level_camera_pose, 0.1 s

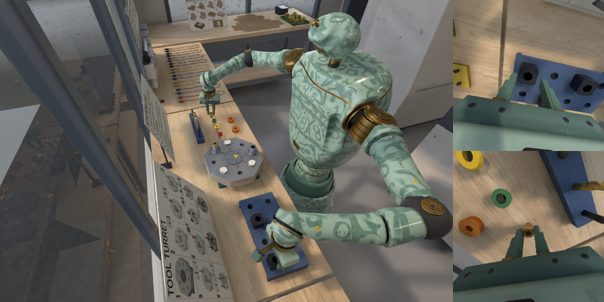R -112 783 1056, -1 100 0, -100 -1 6, 22. L 135 719 230, 0 100 0, -28 0 96, 48. Base. Camera 1621, -2 73 69, 100 3 0
R472696514499600500400499506022 L534680308500600500472500596048 B500500500

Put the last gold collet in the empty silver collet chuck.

R472692513499600500400499506000
